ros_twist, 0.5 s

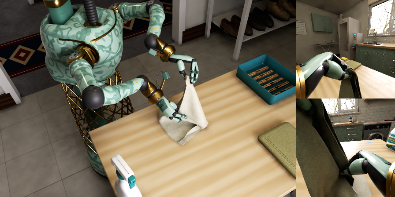R 484 -211 850, 67 35 -66, 43 -90 -4, 0, tips 13 35 106, 14 45 106, 5 37 58. L 496 -173 997, 45 -63 -64, -89 -37 -26, 0, tips 12 -31 106, 21 -38 104, 6 -41 106. Camera 591 -831 1626, -25 63 -73, 95 31 -6

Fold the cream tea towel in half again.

right_twist: {linear: {x: 0.014, y: -0.016, z: 0.015}, angular: {x: -0.13, y: 0.00, z: 0.16}}
right_gripper: {position: 0.001}
right_thumb: {thumb_x: 0.000, thumb_y: 0.000, thumb_z: 0.000}
right_index: {index_x: 0.000, index_y: 0.000, index_z: 0.000}
right_middle: {middle_x: 0.000, middle_y: 0.001, middle_z: -0.006}
left_twist: {linear: {x: -0.003, y: 0.005, z: -0.001}, angular: {x: 0.00, y: 0.00, z: 0.00}}
left_gripper: {position: 0.000}
left_thumb: {thumb_x: 0.000, thumb_y: 0.000, thumb_z: 0.000}
left_index: {index_x: 0.000, index_y: 0.000, index_z: 0.000}
left_middle: {middle_x: 0.000, middle_y: 0.000, middle_z: 0.000}
